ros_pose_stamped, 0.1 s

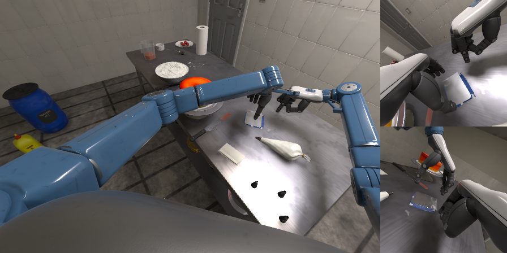R 879 -327 76, 4 41 -91, 35 84 40, 0, tips 30 62 114, 24 68 177, 9 62 105, -14 57 94, -32 55 85. L 841 -200 94, 1 0 -100, -99 13 -1, 110, tips 21 -1 177, 30 -132 178, 6 -132 178, -18 -133 173, -39 -134 152. Camera 137 15 656, 65 16 -75, 23 -97 0
right_pose: {position: {x: 0.8791, y: -0.3274, z: 0.0761}, orientation: {x: -0.180, y: -0.960, z: -0.212, w: 0.018}}
right_gripper: {position: 0.0000}
right_thumb: {thumb_x: 0.0302, thumb_y: 0.0622, thumb_z: 0.1141}
right_index: {index_x: 0.0243, index_y: 0.0682, index_z: 0.1769}
right_middle: {middle_x: 0.0086, middle_y: 0.0621, middle_z: 0.1055}
right_ring: {ring_x: -0.0140, ring_y: 0.0572, ring_z: 0.0941}
right_little: {little_x: -0.0317, little_y: 0.0555, little_z: 0.0849}
left_pose: {position: {x: 0.8413, y: -0.1996, z: 0.0945}, orientation: {x: -0.660, y: 0.751, z: -0.003, w: 0.001}}
left_gripper: {position: 0.1099}
left_thumb: {thumb_x: 0.0213, thumb_y: -0.0005, thumb_z: 0.1769}
left_index: {index_x: 0.0298, index_y: -0.1318, index_z: 0.1783}
left_middle: {middle_x: 0.0056, middle_y: -0.1317, middle_z: 0.1781}
left_ring: {ring_x: -0.0177, ring_y: -0.1328, ring_z: 0.1729}
left_little: {little_x: -0.0390, little_y: -0.1338, little_z: 0.1524}

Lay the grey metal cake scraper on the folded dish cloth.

right_pose: {position: {x: 0.8792, y: -0.3275, z: 0.0762}, orientation: {x: -0.181, y: -0.960, z: -0.212, w: 0.017}}
right_thumb: {thumb_x: 0.0302, thumb_y: 0.0623, thumb_z: 0.1138}
right_index: {index_x: 0.0240, index_y: 0.0682, index_z: 0.1769}
right_middle: {middle_x: 0.0086, middle_y: 0.0618, middle_z: 0.1055}
right_ring: {ring_x: -0.0141, ring_y: 0.0568, ring_z: 0.0940}
left_pose: {position: {x: 0.8237, y: -0.1999, z: 0.1340}, orientation: {x: -0.659, y: 0.752, z: 0.001, w: 0.000}}
left_thumb: {thumb_x: 0.0214, thumb_y: -0.0002, thumb_z: 0.1770}
left_index: {index_x: 0.0298, index_y: -0.1320, index_z: 0.1783}
left_middle: {middle_x: 0.0057, middle_y: -0.1322, middle_z: 0.1782}
left_ring: {ring_x: -0.0177, ring_y: -0.1330, ring_z: 0.1728}
left_little: {little_x: -0.0390, little_y: -0.1334, little_z: 0.1528}
